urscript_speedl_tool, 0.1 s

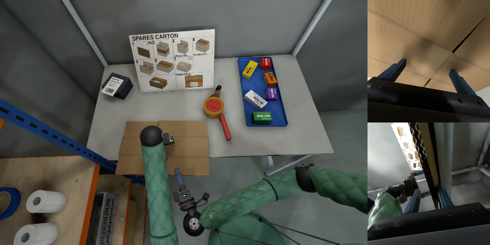R -74 804 150, -32 1 95, 0 100 -1, 41. L -162 815 289, -4 98 21, -98 1 -19, 110. Base. Camera 845, -5 90 44, 100 6 0

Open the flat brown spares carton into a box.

speedl(in_tool([-0.038, -0.001, 0.012, 0.00, -0.15, 0.01]), a=5) # right
rq_move(162) # right
speedl(in_tool([0.000, 0.000, 0.000, 0.00, 0.00, 0.00]), a=5) # left
rq_move(0) # left
set_base([0.000, 0.000, 0.00])
